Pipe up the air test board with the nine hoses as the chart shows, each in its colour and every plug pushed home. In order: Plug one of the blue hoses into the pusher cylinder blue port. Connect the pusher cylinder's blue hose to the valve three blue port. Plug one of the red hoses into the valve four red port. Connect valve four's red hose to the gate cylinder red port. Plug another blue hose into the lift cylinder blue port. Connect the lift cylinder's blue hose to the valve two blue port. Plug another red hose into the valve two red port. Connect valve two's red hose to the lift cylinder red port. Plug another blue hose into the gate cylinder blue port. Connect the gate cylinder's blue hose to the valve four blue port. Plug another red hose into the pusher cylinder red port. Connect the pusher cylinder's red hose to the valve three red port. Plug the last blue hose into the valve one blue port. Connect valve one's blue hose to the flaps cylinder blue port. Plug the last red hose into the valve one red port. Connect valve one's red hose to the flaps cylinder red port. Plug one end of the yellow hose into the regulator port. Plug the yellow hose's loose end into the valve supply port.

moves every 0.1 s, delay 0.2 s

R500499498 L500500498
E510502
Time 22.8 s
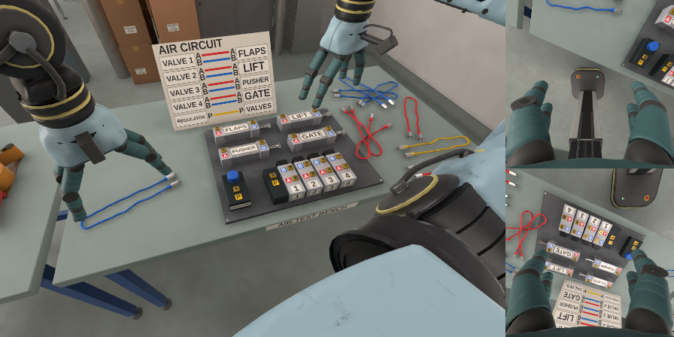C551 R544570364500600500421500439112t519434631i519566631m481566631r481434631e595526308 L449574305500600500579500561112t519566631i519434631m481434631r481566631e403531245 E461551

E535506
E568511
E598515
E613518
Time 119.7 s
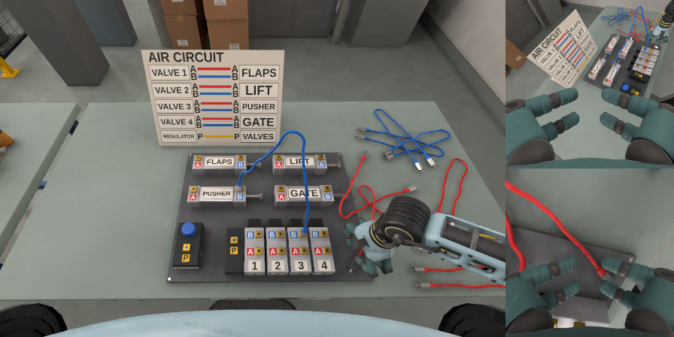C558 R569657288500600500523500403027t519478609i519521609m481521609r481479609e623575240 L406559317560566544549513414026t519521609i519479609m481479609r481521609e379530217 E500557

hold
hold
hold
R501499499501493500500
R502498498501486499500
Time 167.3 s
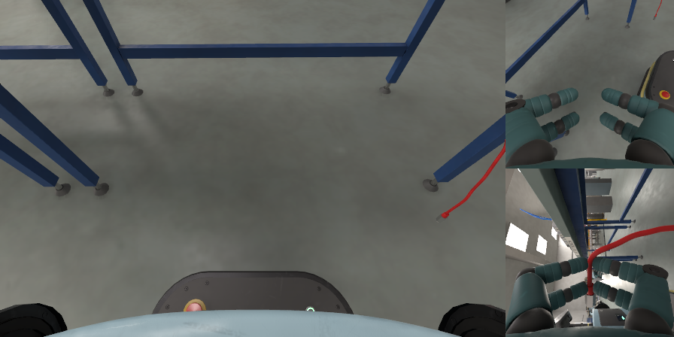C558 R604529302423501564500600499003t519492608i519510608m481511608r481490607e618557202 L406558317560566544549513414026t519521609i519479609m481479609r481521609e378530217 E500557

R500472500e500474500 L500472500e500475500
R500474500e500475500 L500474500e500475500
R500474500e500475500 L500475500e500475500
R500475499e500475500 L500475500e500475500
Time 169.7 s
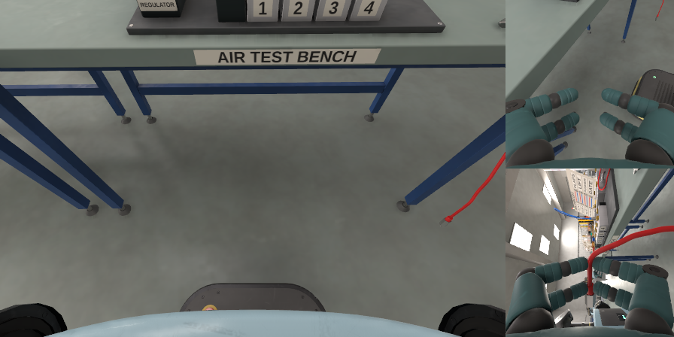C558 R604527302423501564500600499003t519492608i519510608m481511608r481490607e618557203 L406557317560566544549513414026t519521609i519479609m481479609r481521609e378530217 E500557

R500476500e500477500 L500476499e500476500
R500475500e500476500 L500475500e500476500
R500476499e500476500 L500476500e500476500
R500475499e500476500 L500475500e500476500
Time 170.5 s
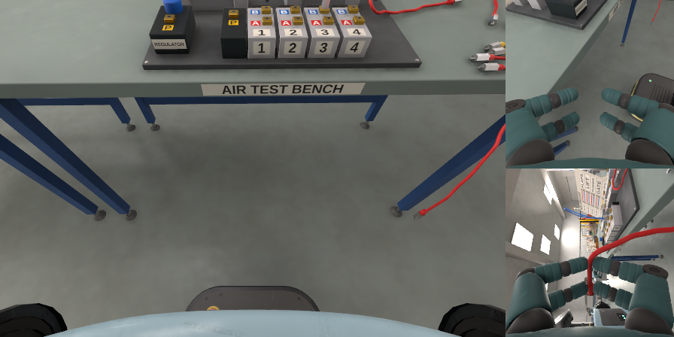C558 R604527302423501564500600499003t519492608i519510608m481511608r481490607e618557203 L406557317560566544549513414026t519521609i519479609m481479609r481521609e378530217 E500557

R500476499e499476499 L499476500e500476500
R499475499e500476499 L500475500e500476500
R499476500e500477500 L500476500e500477500
R500477500e500477500 L500477500e500477500
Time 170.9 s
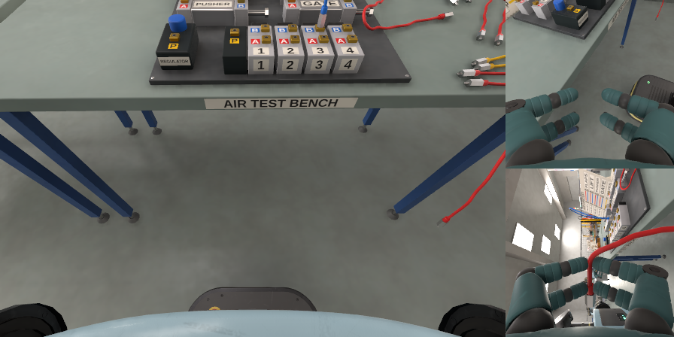C558 R604527302423501564500600499003t519492608i519510608m481511608r481490607e618557203 L406557317560566544549513414026t519521609i519479609m481479609r481521609e378530217 E500557

R500477500e500477500 L500477500e500477500
R500478499e499477499 L500478499e500477500
R500480499e499477498 L500480499e500476499
R500483499e499479498 L500484499e500477499
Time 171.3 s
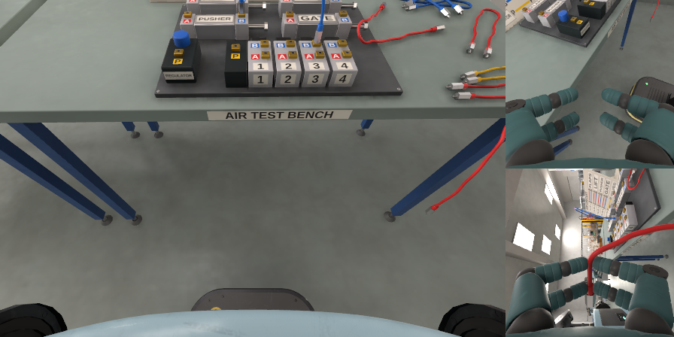C558 R604527302423501564500600499003t519492608i519510608m481511608r481490607e618557203 L406557317560566544549513414026t519521609i519479609m481479609r481521609e378530217 E500557

R500487500e499485499 L500488500e500483500
R500492500e500491499 L500492500e500490500
hold
hold
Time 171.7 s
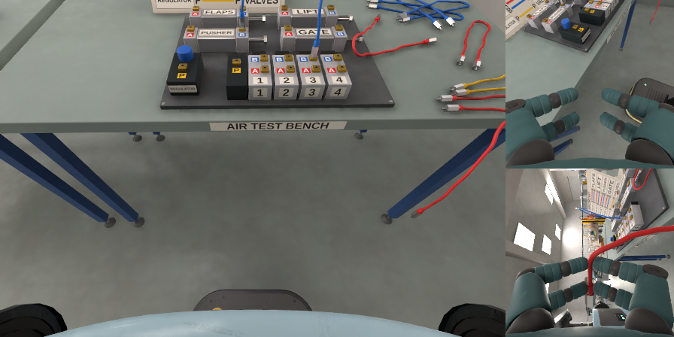C558 R604529302423501564500600499003t519492608i519510608m481511608r481490607e617557202 L406559317560566544549513414026t519521609i519479609m481479609r481521609e378530217 E500557

hold
hold
hold
R500498499 L499498499
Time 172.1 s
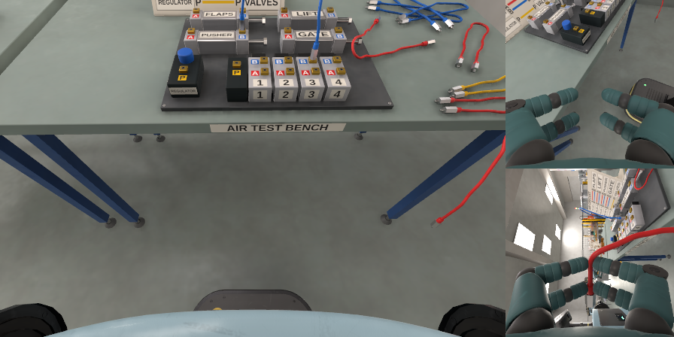C558 R604529302423501564500600499003t519492608i519510608m481511608r481490607e617557202 L406559317560566544549513414026t519521609i519479609m481479609r481521609e378530217 E500557

R500494499e500495500 L500495499e500495500
R500489500e500490500 L500490500e500490500
R499484500e500484500 L500484500e500484500
R499480500e500480500 L500480500e500480500
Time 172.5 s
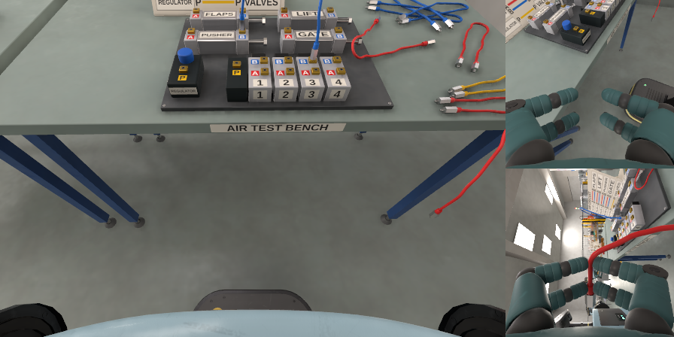C558 R604529302423501564500600499003t519492608i519510608m481511608r481490607e617557202 L406558317560566544549513414026t519521609i519479609m481479609r481521609e379530217 E500557

R500475499e500477500 L500475499e500477500
R500470499e501475501 L500470499e500476500
R500471499e501475501 L500471499e500476501
R500473500e500476501 L500473500e500477501
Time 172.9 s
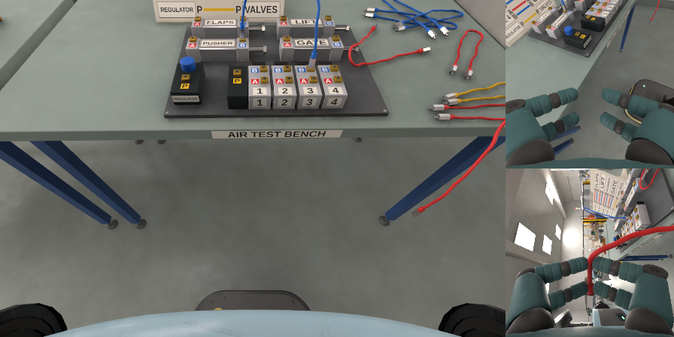C558 R604528302423501564500600499003t519492608i519510608m481511608r481490607e618557202 L406558317560566544549513414026t519521609i519479609m481479609r481521609e378530217 E500557

R500476500e500477500 L499477500e499477500
R500475500e500475500 L499475500e500475500
R499475499e500476499 L500475500e500475500
R500476499e500476499 L500476499e500476500
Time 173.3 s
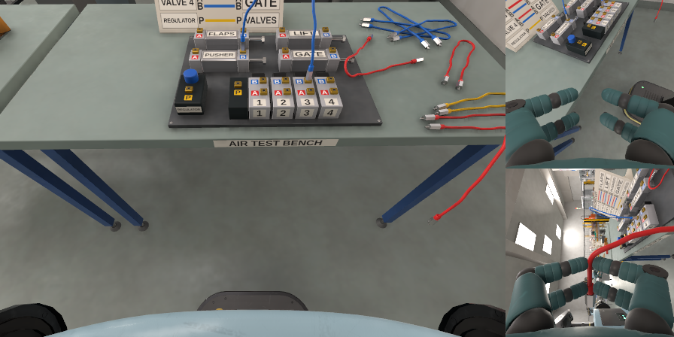C558 R604527302423501564500600499003t519492608i519510608m481511608r481490607e618557203 L406557317560566544549513414026t519521609i519479609m481479609r481521609e378530217 E500557

R500476499e500477499 L500477499e500476500
R500476500e500476500 L500477499e500476500
R500474500e500476500 L500475500e500476500
R500476500e500476500 L500476500e500476500
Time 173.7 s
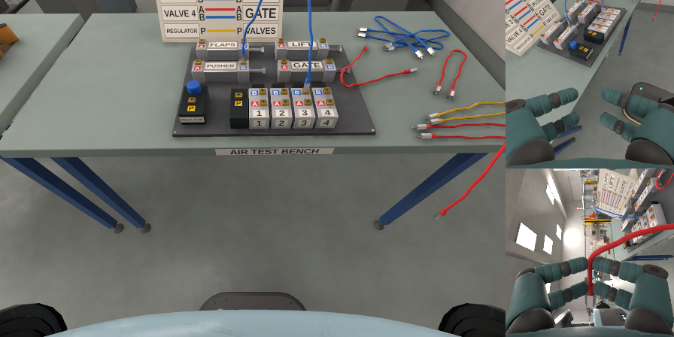C558 R604527302423501564500600499003t519492608i519510608m481511608r481490607e618557203 L406557317560566544549513414026t519521609i519479609m481479609r481521609e378530217 E500557

R500477499e499477499 L500476500e500476500
R499475499e500476499 L500475499e500476500
R499476499e500476500 L499476499e500477500
R500476500e500477500 L499476499e500477500
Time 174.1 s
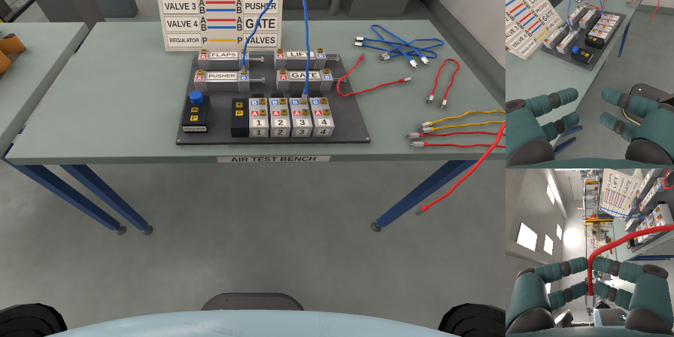C558 R604527302423501564500600499003t519492608i519510608m481511608r481490607e618557203 L406557317560566544549513414026t519521609i519479609m481479609r481521609e378530217 E500557

R500477500e500477500 L500477500e500477500
R500476500e500477500 L500476500e500477500
R500476499e500477500 L500477500e500477500
R500477499e500477500 L500477499e500477500
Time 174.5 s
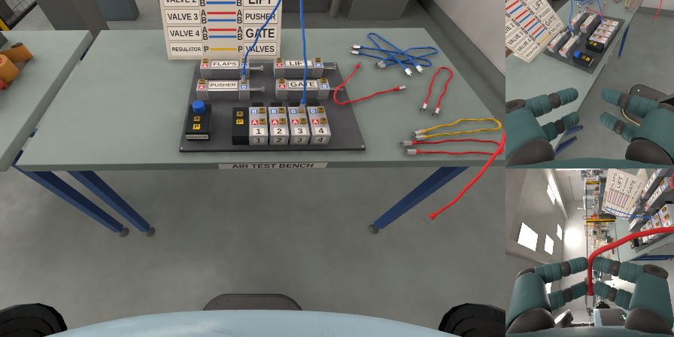C558 R604527302423501564500600499003t519492608i519510608m481511608r481490607e618557203 L406557317560566544549513414026t519521609i519479609m481479609r481521609e378530217 E500557

R500477499e499477499 L500478499e500477500
R500477500e500477499 L500476499e500476500
R499476500e500477500 L500476500e500476500
R499476500e500477500 L500476500e500476500
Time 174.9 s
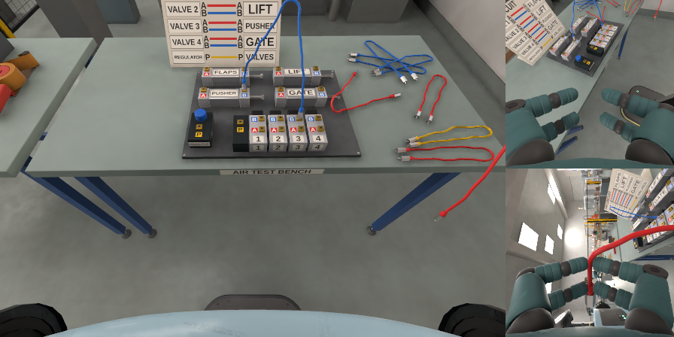C558 R604527302423501564500600499003t519492608i519510608m481511608r481490607e618557203 L406557317560566544549513414026t519521609i519479609m481479609r481521609e378530217 E500557

R500475499e500476500 L500476500e500476500
R500475499e500476500 L499476499e500476500
R500475499e500476499 L499476499e500476500
R500477499e499477499 L499477499e500477500
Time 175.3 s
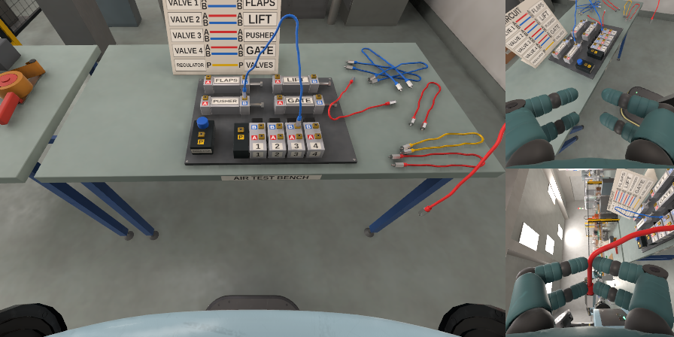C558 R604527302423501564500600499003t519492608i519510608m481511608r481490607e618557203 L406557317560566544549513414026t519521609i519479609m481479609r481521609e378530217 E500557

R500478499e499477499 L500478500e500476500
R500480500e499477498 L500480500e500476500
R500484500e499479498 L500483500e500478499
R499489500e499486499 L500489499e500485499
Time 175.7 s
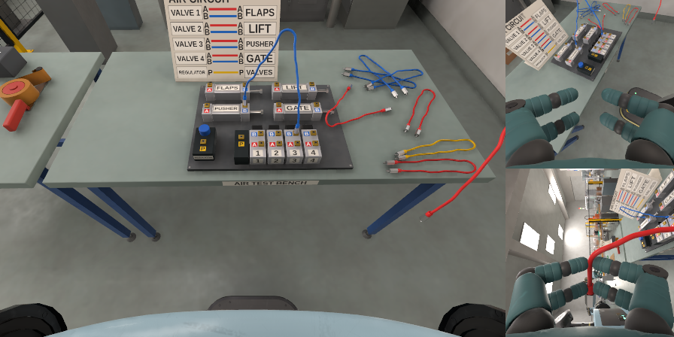C558 R604527302423501564500600499003t519492608i519510608m481511608r481490607e618557203 L406557317560566544549513414026t519521609i519479609m481479609r481521609e378530217 E500557

Re499492498 L500494499
R500497499
hold
hold
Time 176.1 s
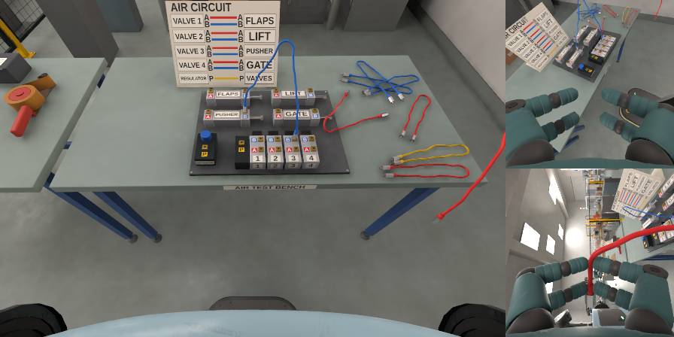C558 R604529302423501564500600499003t519492608i519510608m481511608r481490607e617557202 L406559317560566544549513414026t519521609i519479609m481479609r481521609e378530217 E500557

hold
hold
hold
hold
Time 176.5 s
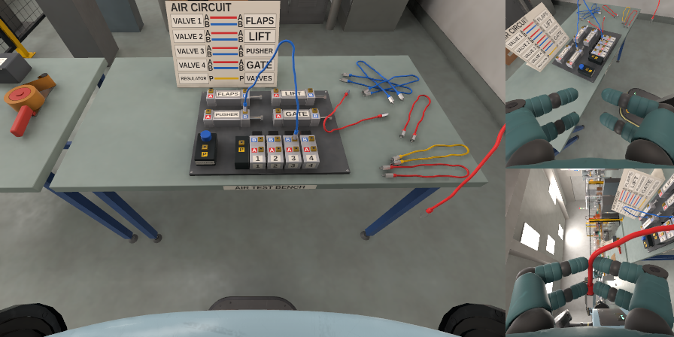C558 R604529302423501564500600499003t519492608i519510608m481511608r481490607e617557202 L406559317560566544549513414026t519521609i519479609m481479609r481521609e378530217 E500557

hold
hold
hold
hold
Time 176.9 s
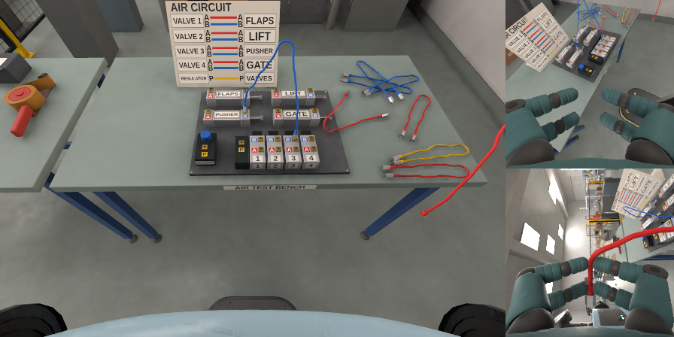C558 R604529302423501564500600499003t519492608i519510608m481511608r481490607e617557202 L406559317560566544549513414026t519521609i519479609m481479609r481521609e378530217 E500557

hold
hold
hold
hold
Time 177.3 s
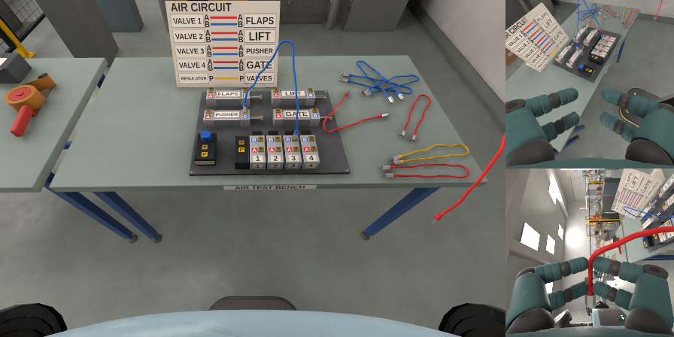C558 R604529302423501564500600499003t519492608i519510608m481511608r481490607e617557202 L406559317560566544549513414026t519521609i519479609m481479609r481521609e378530217 E500557

hold
hold
hold
hold
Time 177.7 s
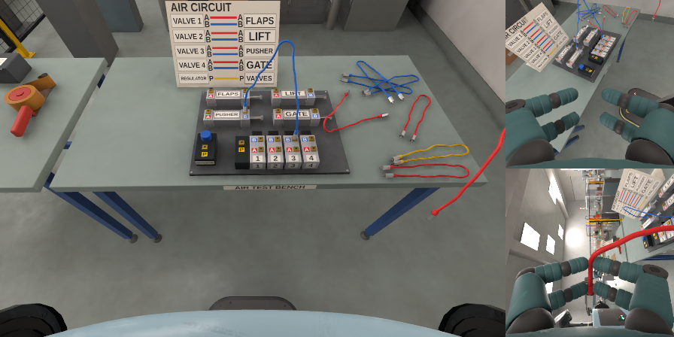C558 R604529302423501564500600499003t519492608i519510608m481511608r481490607e617557202 L406559317560566544549513414026t519521609i519479609m481479609r481521609e378530217 E500557

hold
hold
hold
hold
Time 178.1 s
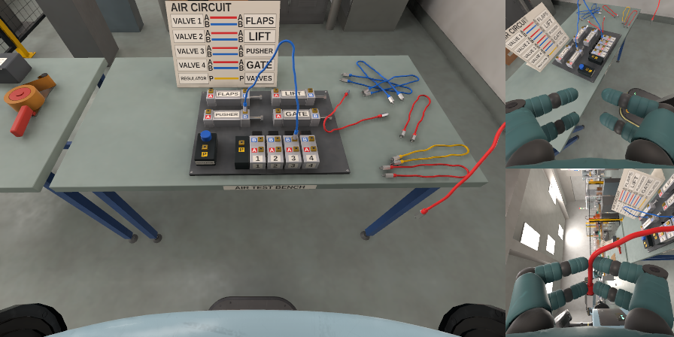C558 R604529302423501564500600499003t519492608i519510608m481511608r481490607e617557202 L406559317560566544549513414026t519521609i519479609m481479609r481521609e378530217 E500557

hold
hold
hold
hold
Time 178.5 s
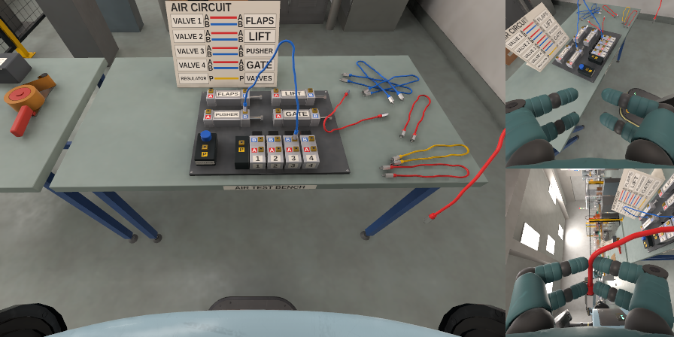C558 R604529302423501564500600499003t519492608i519511608m481511608r481490607e617557202 L406559317560566544549513414026t519521609i519479609m481479609r481521609e378530217 E500557

hold
hold
hold
hold
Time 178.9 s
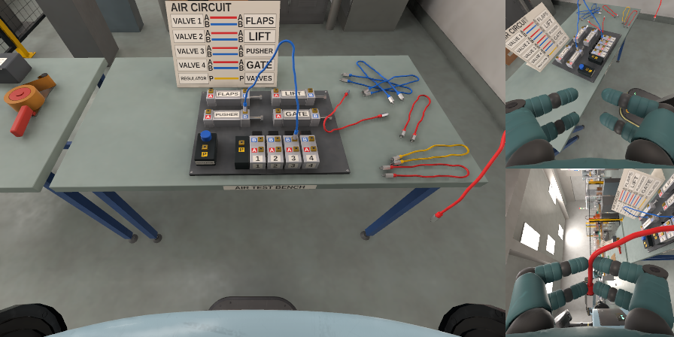C558 R604529302423501564500600499003t519492608i519511608m481511608r481490607e617557202 L406559317560566544549513414026t519521609i519479609m481479609r481521609e378530217 E500557

hold
hold
hold
hold
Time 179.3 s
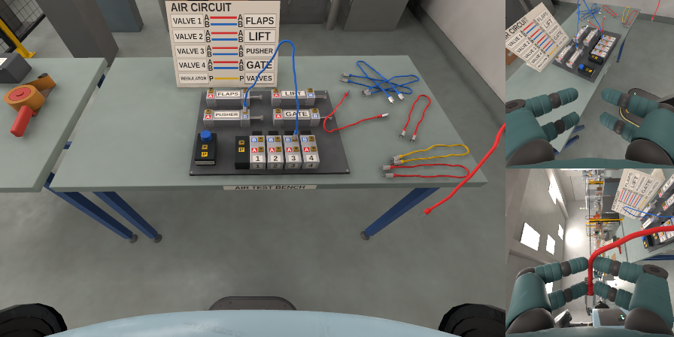C558 R604529302423501564500600499003t519492608i519511608m481511608r481490607e617557202 L406559317560566544549513414026t519521609i519479609m481479609r481521609e378530217 E500557

hold
hold
hold
hold
